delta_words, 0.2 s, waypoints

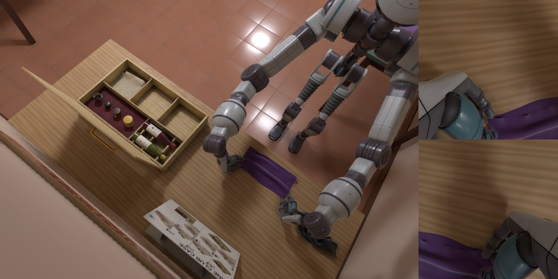R 261 1323 456, 80 52 29, -35 81 -47, 17, tips 22 39 153, 30 77 154, 6 77 155. L 492 1324 261, 10 53 84, 35 -81 47, 17, tips 21 -39 153, 30 -76 154, 6 -77 155. Base. Camera 2197, 7 91 40, 100 -8 0

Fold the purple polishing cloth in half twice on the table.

R left 5 up 15 near 2 tipaway 0 close 1t500500500i500500500m500500499 L left 1 up 15 near 5 tipaway 0t500500500i500500500m500500500 B500500500
